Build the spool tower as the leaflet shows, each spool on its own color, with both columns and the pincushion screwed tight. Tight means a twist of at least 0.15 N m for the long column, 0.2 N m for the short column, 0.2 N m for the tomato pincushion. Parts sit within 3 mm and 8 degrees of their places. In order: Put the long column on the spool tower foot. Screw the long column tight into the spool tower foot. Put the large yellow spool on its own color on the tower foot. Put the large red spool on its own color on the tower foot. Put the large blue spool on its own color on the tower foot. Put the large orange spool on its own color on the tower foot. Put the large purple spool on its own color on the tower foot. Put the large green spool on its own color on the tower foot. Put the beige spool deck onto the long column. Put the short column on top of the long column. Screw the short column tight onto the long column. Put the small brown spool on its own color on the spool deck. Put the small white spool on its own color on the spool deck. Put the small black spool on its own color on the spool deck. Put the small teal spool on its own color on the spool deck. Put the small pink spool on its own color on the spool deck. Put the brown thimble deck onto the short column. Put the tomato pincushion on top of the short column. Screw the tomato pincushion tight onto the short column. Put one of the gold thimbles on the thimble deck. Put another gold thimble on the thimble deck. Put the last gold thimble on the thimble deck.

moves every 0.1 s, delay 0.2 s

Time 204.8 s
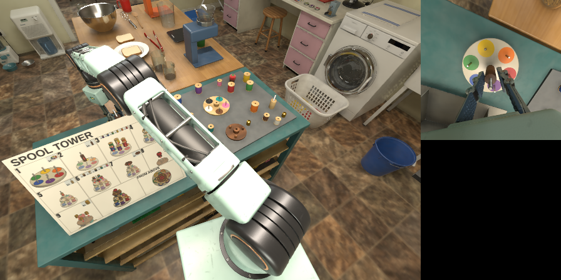C554 R400656388499600501527499596035e461564328 E482554

R500500500500446500500
R500500500500446500500
R500500500500446500500
R500500500500445500500
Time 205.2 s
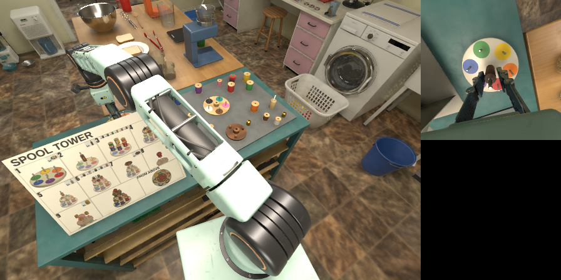C554 R400655388499600500448499585035e463564330 E482554

R500500500500446500500
R500500500500446500500
R500501500500446500500
R500501500500445500500
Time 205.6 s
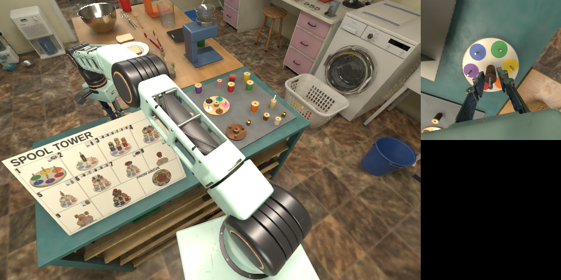C554 R400655388499600499402499519035e465565332 E482554

R500500500500448500500
R500500500500464500500
R500500500500478500500
R500500500500485500500
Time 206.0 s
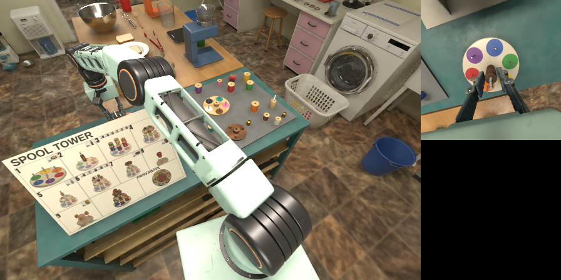C554 R400656388500600499417500444035e466566334 E482554

R500501499500486500500e505501505
R500501499500487500480e512506512
R500501501500492500500e511507510
R500501502500501501500e504504504
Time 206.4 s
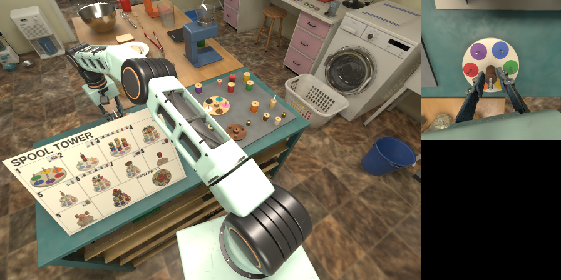C554 R400656388501600499433500426035e468567336 E482554

R499501500500518500500e500500499
R500501501500536500500e498498498
R500500501500547500500e498496497
R500500501500553500500e498497497
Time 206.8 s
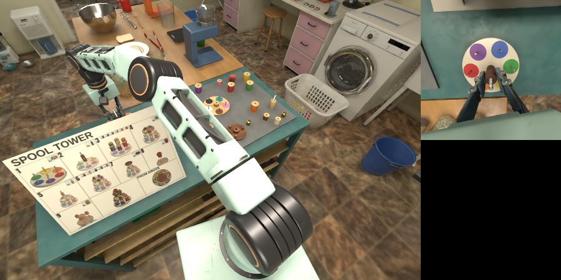C554 R400657388500600499423500436027e470569338 E482554

R500500501500554500500e498496496
R500500501501554500500
R500500501501555500500
R500501501500554500500
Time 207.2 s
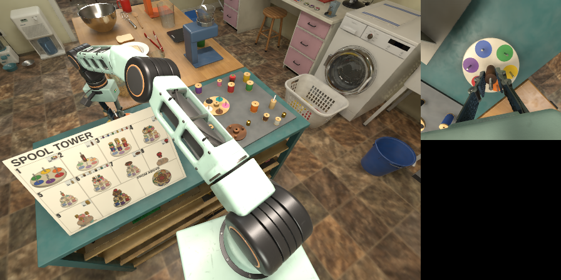C554 R400656388499600499402499521027e469567337 E482554

R500501501500555500500
R500501500500554500500
R500501500500554500500
R500501501500555499500
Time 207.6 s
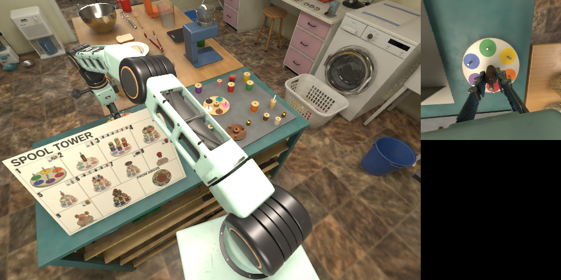C554 R400656388499600500440499580027e467566335 E482554

R500501501500555499500
R500501500500555500500
R500501500500556500500
R500501500500555500500
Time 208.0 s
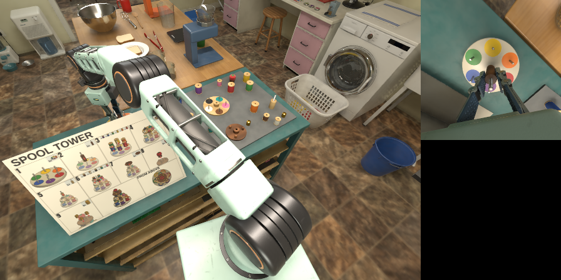C554 R400656388500600500519500598027e465565333 E482554

R500500500500554500500
R500500501500554500500
R500500501500554500500
R500500501500555500500
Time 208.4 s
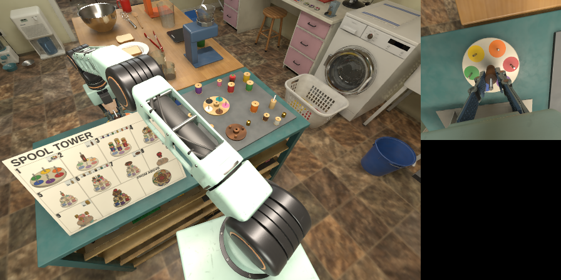C554 R400656388500600501586500551027e463564330 E482554

R500500501500554500500
R500500501500554500500
R500500501500554499500
R500500500500554499500
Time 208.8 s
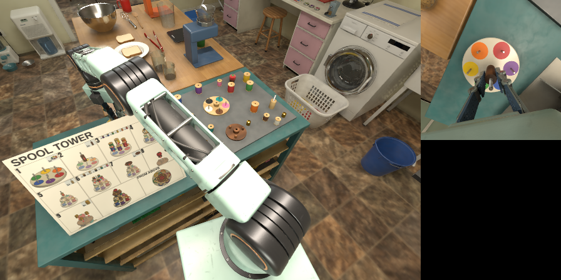C554 R400656388500600500596500471027e461565329 E482554

R500500500501554499500
R500500500501554500500
R500500500500555500500
R500500500500554500500
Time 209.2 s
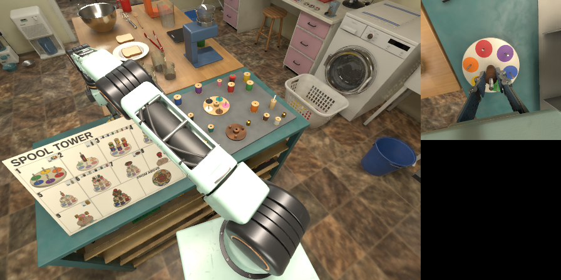C554 R400656388500600499533499406027e459566326 E482554

R500500500500554499500
R500500500500552499500
R500500500500537500500
R500500500501522500500
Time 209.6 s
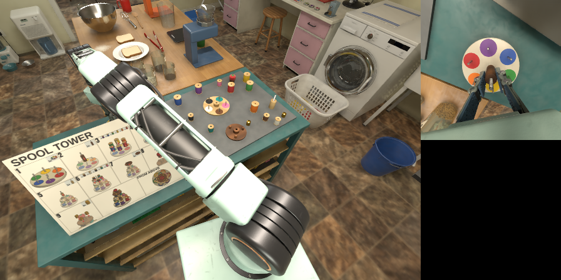C554 R400657388500600499464499407027e457567325 E482554

R500500500500515500500
R501501500500514500500e495504495
R501501500500513500500e488509488
R500500500500508500500e489508490
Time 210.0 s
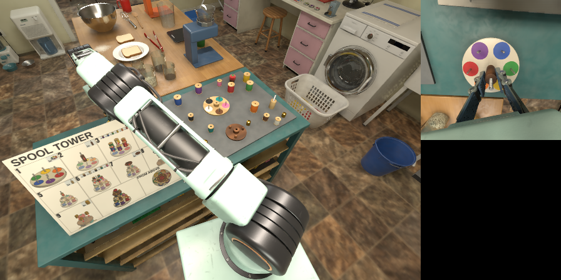C554 R400656388500600499431499427027e456567323 E482554

Re495503496
hold
hold
R500499500500500499515
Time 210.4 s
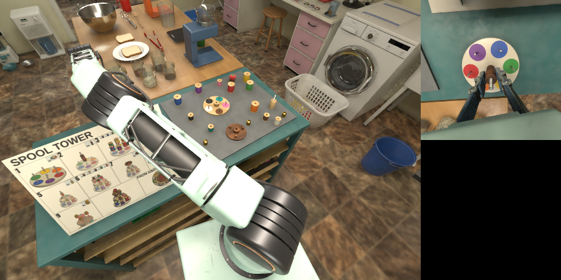C554 R400656388499600499426499432027e453569321 E482554

R500499500500497499508
R500499500501483500500
R500500500500468500500
R500499500500458500500
R500500500500454500500
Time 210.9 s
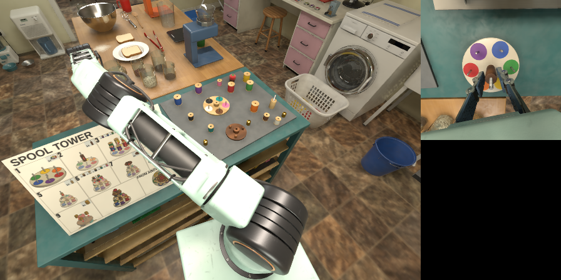C554 R400656388500600499434499425035e453568321 E482554

R500500500500452500500
R500500500500450500500
R500500500500451500500
R501500500500451500500
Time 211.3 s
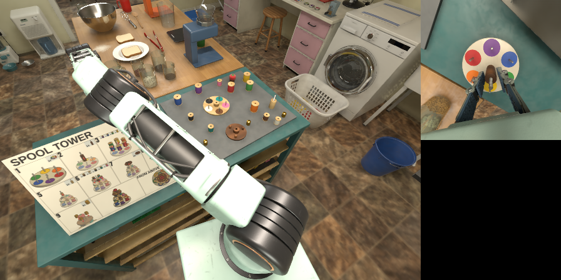C554 R400656388501600499497499400035e455568322 E482554

R500500500500452500500
R499500500500451500500
R499500500500451500500
R500500501500452500500
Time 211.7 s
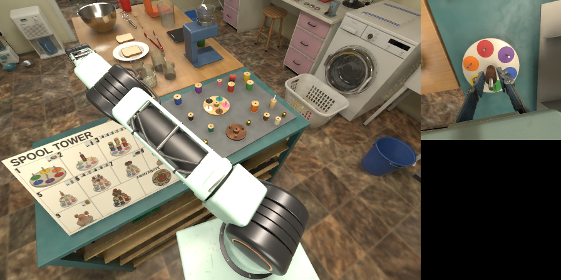C554 R400656388501600500573499431035e456566324 E482554

R501500501499452500500
R501499500499453500500
R500500500500458500500
R500500499500467500480
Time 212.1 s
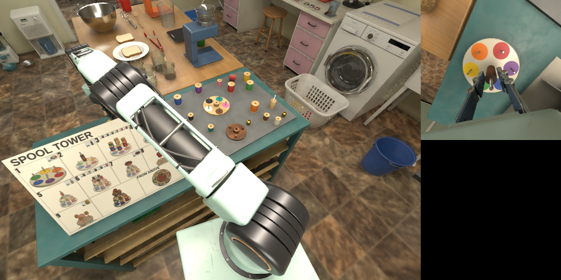C554 R400656388501600500599499488035e458566325 E482554

R500501499500481500500
R500502500500497500500
R500502500500517500500
R500502500500535500500
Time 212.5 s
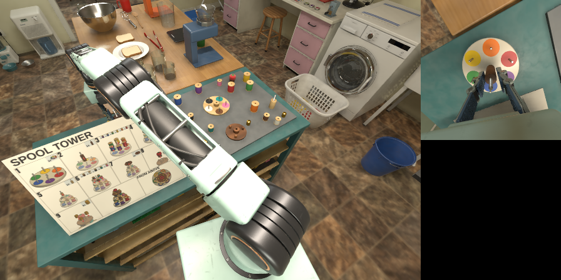C554 R400656388500600501593500537027e459565326 E482554

R500502500500547500500
R500502500500552500500
R500502500500553500500
R500502500500554500500
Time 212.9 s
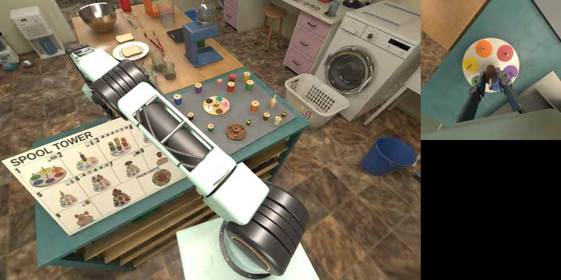C554 R400656388500600500600500493027e458566326 E482554

R500502500500555500500
R500501500500555500500e493505494
R500501500500555499500e493506494
R499501500500553500500
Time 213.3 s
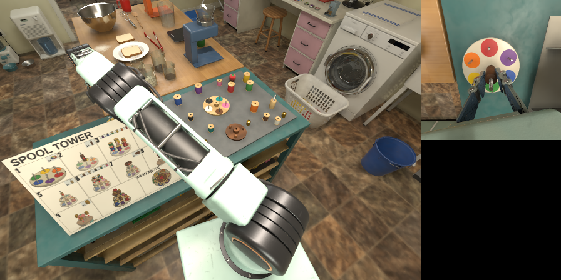C554 R400656388500600500564500423027e456566324 E482554

R499501500500541500500
R500501500500530500500
R500501500500526500500
R500501500500524500500
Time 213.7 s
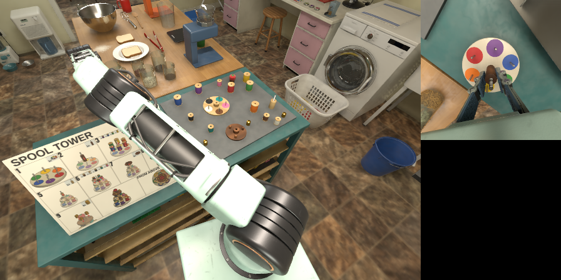C554 R400656388501600499496499400027e454569322 E482554

R499501500500524500500
R500501500500523500500
R501500500500515500500
hold
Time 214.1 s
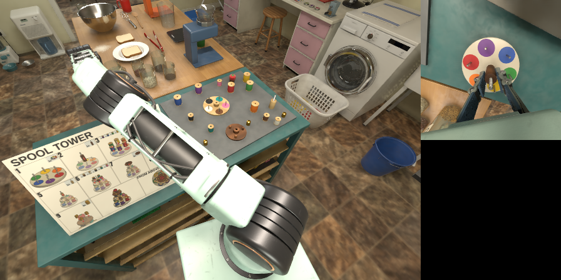C554 R400657388500600499460499409027e454569321 E482554

R500500500
hold
R500500500500502500500
R500500500500509500500
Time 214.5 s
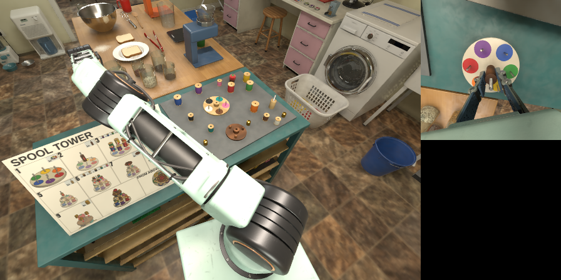C554 R400657388500600499448499415027e454568321 E482554

R500500500500515500500
R500500500500512500500
hold
hold
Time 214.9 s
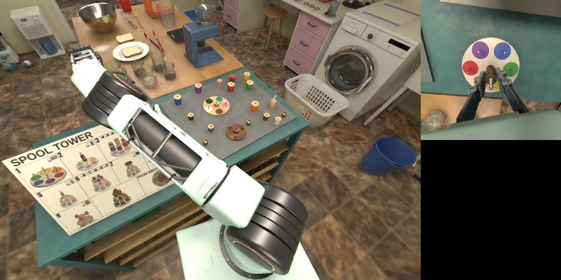C554 R400657388500600499437499422027e454568321 E482554

R500499500500500500515
R500496500500500500509
R500490500
R500483500
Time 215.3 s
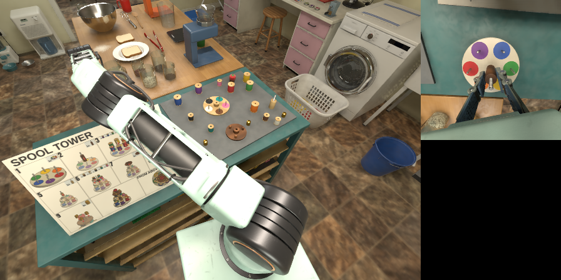C554 R400656388500600499436499423033e453568321 E482554

R500478500
R500476500
R500470500
R500466500500501499514
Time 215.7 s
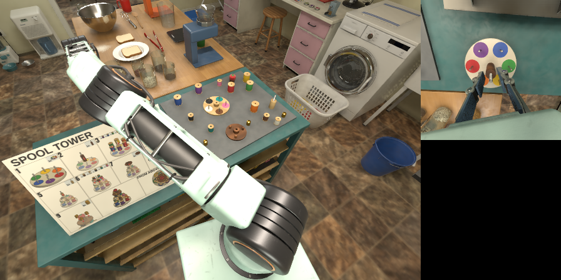C554 R400648388500600499436499424036e454565320 E482554

R504467502
R510472506
R524481514500501501500
R537490521501502502500
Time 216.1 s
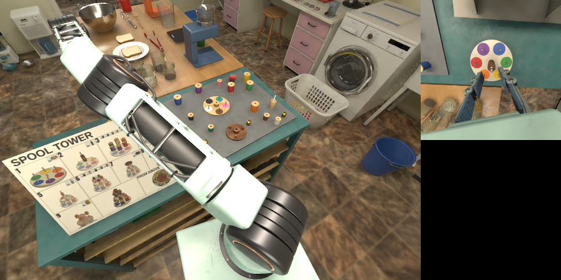C554 R401634389500600500435500424048e456561321 E482554

R545498525502504502500
R546503527502506502500
R545506527503507503500e513485503
R545507527504507503500
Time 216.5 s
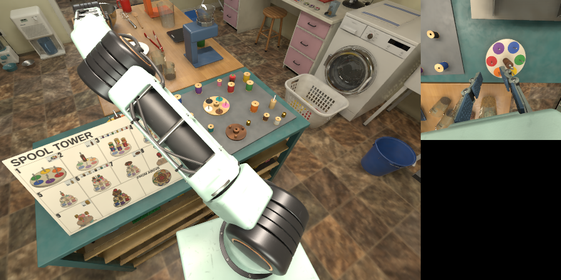C554 R417631398497600502431499427050e462551321 E482554

R544505525504507503500
R545505526505508503500
R546505527505509503500
R547505527505509503500
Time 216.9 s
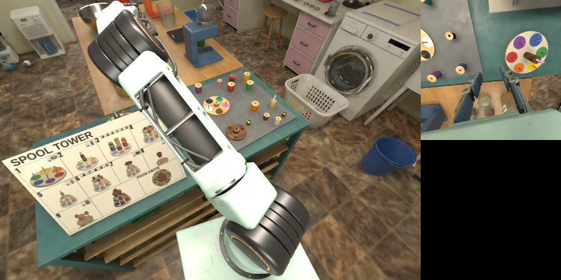C554 R439634412492599509423499436050e470543324 E482554

R546505527505508503500
R546506527505508503500
R546507527505508502500
R546506527505508502500
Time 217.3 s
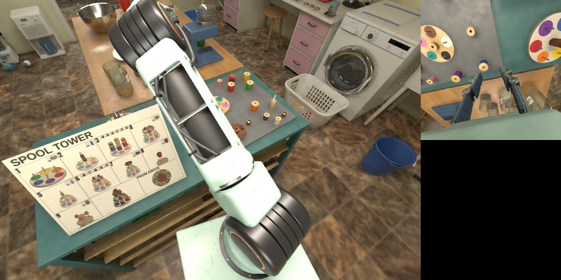C554 R460636424488598517415499447050e478541329 E482554

R546505526505508502500
R547505526506509502500
R546507526506509502500
R545508526506508502500
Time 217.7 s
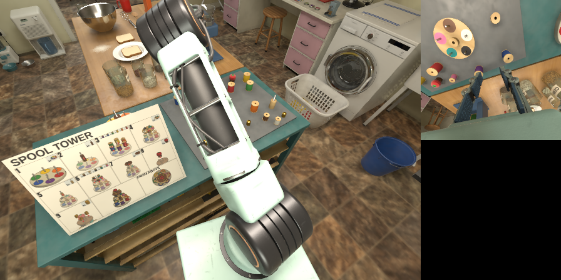C554 R477638435488596524410499456050e484541334 E482554

R546507526506508502500
R548506526506508501500
R548505526506508501500
R545503526506508501500e519513514
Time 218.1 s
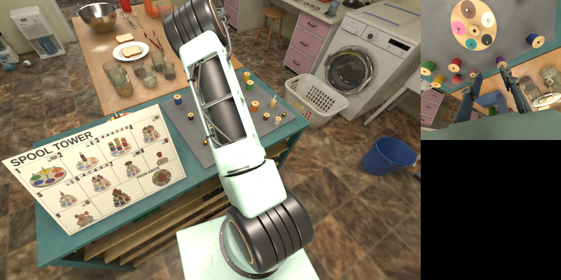C554 R500642449489593535405500470050e496545343 E482554

R546504526506508501500e520515514
R547505526506508501500
R549505526505507501500
R548505527505506500500
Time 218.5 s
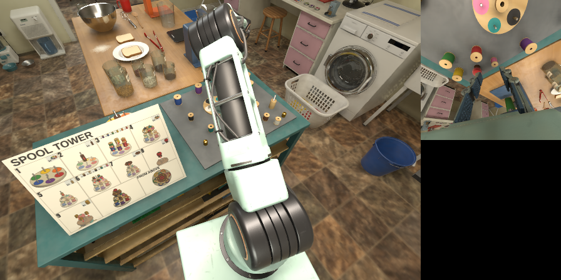C554 R518644459491590542402500480050e503550348 E482554

R545506528504505500500
R541507526503504500500
R535509521
R526510515
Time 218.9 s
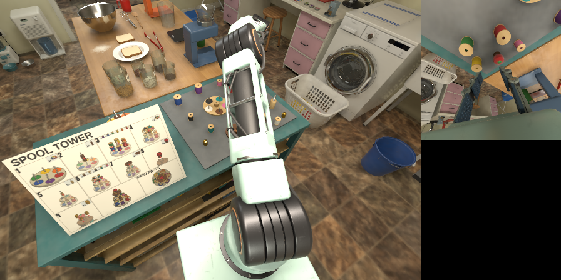C554 R538646471494588548401500489050e516562355 E482554

R513512508
R503513502
R499508500
R499503500
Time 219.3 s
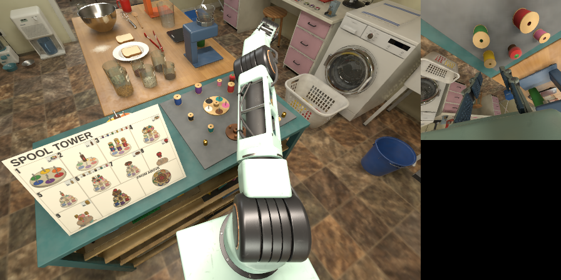C554 R547651477495587549401500489050e528575359 E482554

hold
hold
R499510499
R498520498
R498523499
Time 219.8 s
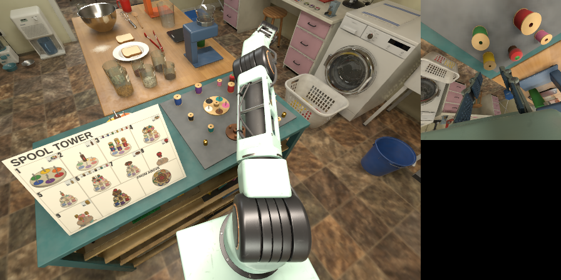C554 R547652477495587549401500490050e528576359 E482554

R498519500501500500477
R499512500
R500506500
hold
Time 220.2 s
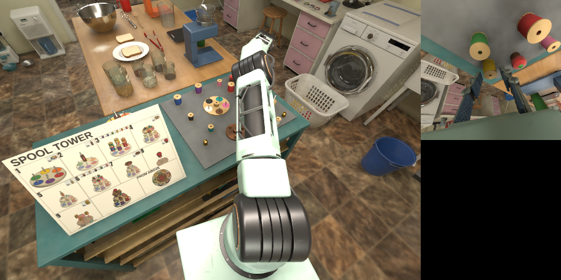C554 R547661476495587549401500490049e527579359 E482554

hold
R500494499
R500486499
R496477499
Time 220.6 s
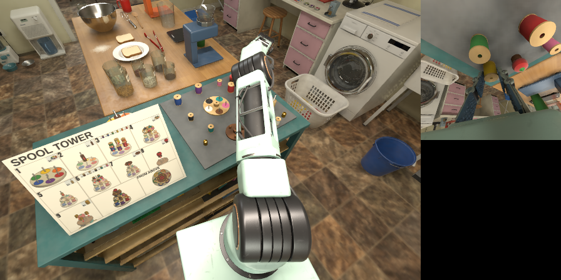C554 R546662476495587550401500489035e527580359 E482554

R492474496
R490478495499499500500
R491485495
R495494498
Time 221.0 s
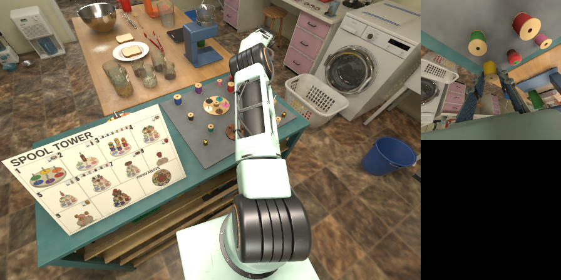C554 R545654475495586550401500489035e524572358 E482554

hold
R500500500
hold
R498498499
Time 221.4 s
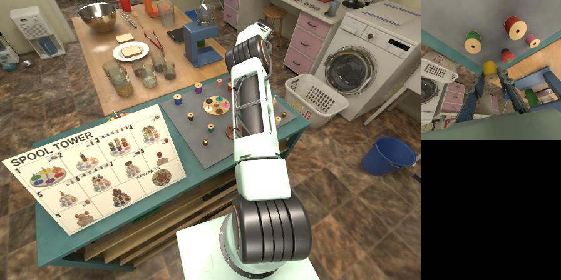C554 R542650474494587549401500489035e522569358 E482554

R490494495500499500500
R479488490500497500500
R466485484500495500500e474471489
R457486479500493500500
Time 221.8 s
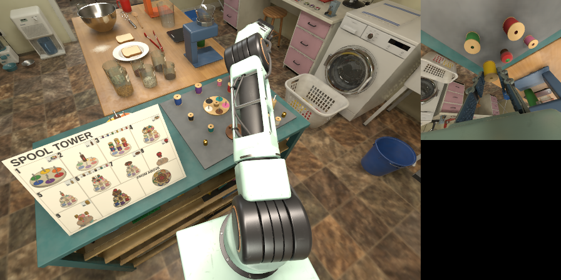C554 R541649473494587549401500488035e521566357 E482554

R453489476499491500500
R453493475499489500500
R452496476499487500500
R451497477499487500500
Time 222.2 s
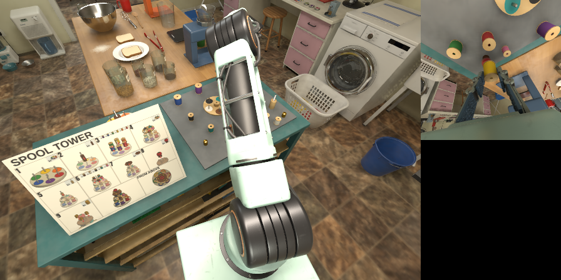C554 R524643464489586549402500478035e510552350 E482554

R452498478499488500500
R451499477499487500500
R451499478499487500500
R452498479500487500500
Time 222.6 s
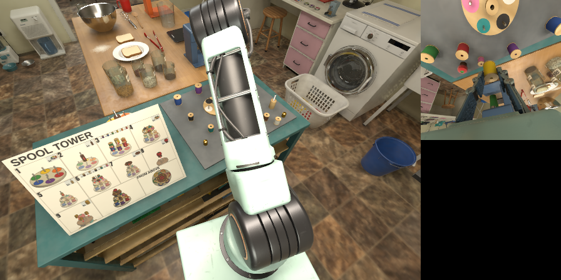C554 R500642452479587545409500458035e502541342 E482554

R452498478500487500500
R452498476499487501500
R451498475499487500500
R450498475500487500500
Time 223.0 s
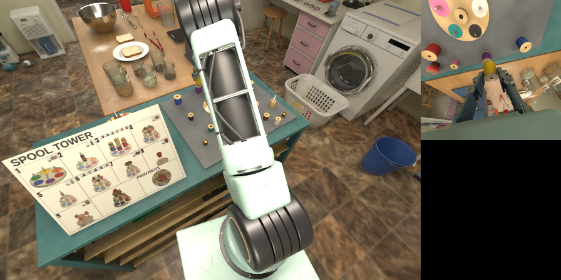C554 R479641442471587540419501441034e497536337 E482554

R450498475500487500500
R452498476499487501500
R453498477499488501500e485499492
R453497478500488500500
